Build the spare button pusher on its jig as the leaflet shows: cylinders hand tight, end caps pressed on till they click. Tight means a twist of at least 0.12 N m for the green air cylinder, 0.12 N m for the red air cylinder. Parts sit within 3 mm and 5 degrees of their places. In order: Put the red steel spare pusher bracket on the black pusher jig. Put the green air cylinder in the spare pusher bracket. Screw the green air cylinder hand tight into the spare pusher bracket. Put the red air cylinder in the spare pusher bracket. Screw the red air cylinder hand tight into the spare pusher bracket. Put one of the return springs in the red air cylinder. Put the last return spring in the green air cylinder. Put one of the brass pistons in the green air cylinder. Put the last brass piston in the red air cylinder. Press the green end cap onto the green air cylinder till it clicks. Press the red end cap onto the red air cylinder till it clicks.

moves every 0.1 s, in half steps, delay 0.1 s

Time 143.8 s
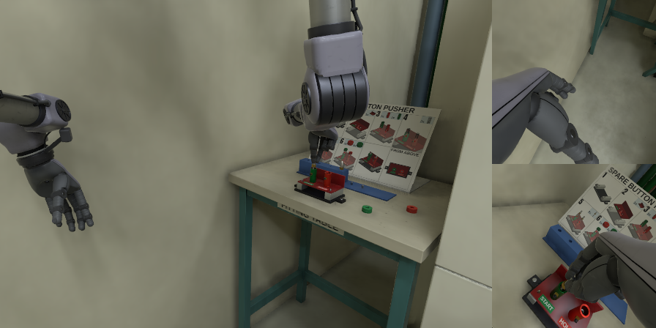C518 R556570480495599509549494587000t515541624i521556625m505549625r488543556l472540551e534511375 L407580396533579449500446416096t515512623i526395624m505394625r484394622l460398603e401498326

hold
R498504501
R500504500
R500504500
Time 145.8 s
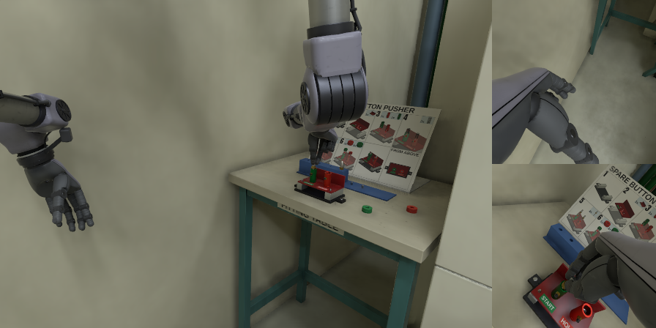C518 R556572480495599510549494587000t516541623i521556625m505549624r488543556l472540551e534511375 L407580396533579449500446416096t515512623i526395624m505394625r484394622l460398603e401498326

R496504495
R497502500
R500504503
hold
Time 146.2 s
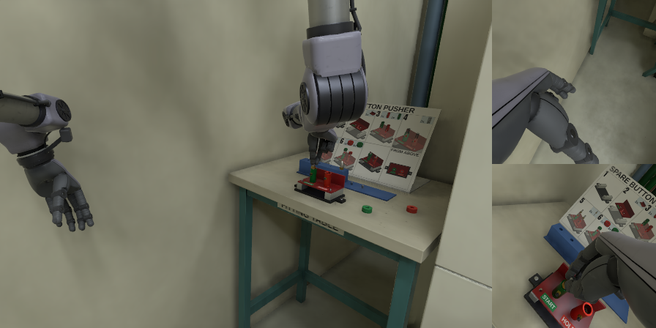C518 R556572480495599510549494587000t516541623i521556625m505549624r488543556l472540551e534511375 L407580396533579449500446416096t515512623i526395624m505394625r484394622l460398603e401498326

R504502502
Rt501510497i499488495
R503502497
R502504496
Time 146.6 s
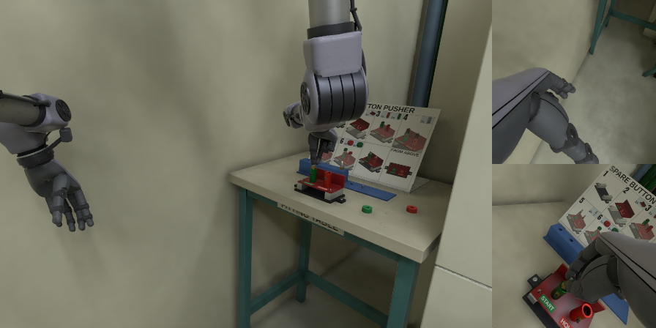C518 R556572481495599510549494587000t515541624i521556625m505549624r488543556l472540551e534511375 L407580396533579449500446416096t515512623i526395624m505394625r484394622l460398603e401498326

R500504494
R498502494i499490496
R496502498
hold
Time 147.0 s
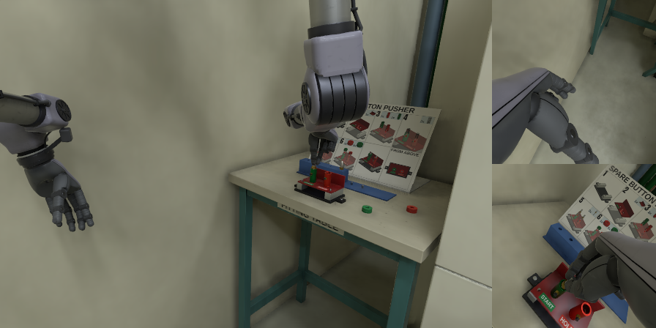C518 R556572480495599510549494587000t515541624i521556625m505549625r488543556l472540551e534511374 L407580396533579449500446416096t515512623i526395624m505394625r484394622l460398603e401498326

R498504501i499488496
hold
hold
R499502498
hold
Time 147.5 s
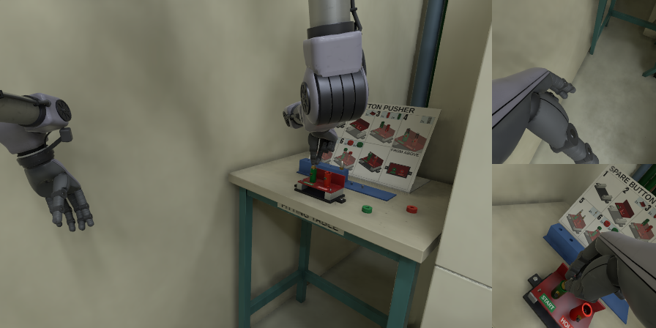C518 R556572480495599510549494587000t515541624i521556626m505549625r488543556l472540551e534511375 L407580396533579449500446416096t515512623i526395624m505394625r484394622l460398603e401498326

hold
hold
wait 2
R499486498
R497472500
